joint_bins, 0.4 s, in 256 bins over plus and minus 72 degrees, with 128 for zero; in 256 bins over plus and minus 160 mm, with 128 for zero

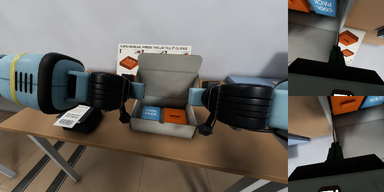R joints 142 37 -96 123 -139 81 88, 602 -118 953, 88 5 -48, -6 100 -2, 2. L joints 147 36 -102 122 -138 77 91, 604 113 954, 88 -6 -48, 8 100 2, 2. Torso joints 257. Base. Head 10 35. Camera 245 15 1174, 81 14 -57, 17 -98 0

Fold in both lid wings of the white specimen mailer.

124 116 111 138 91 155 164 1 122 115 113 138 91 157 165 1 128 128 128 128 128 128
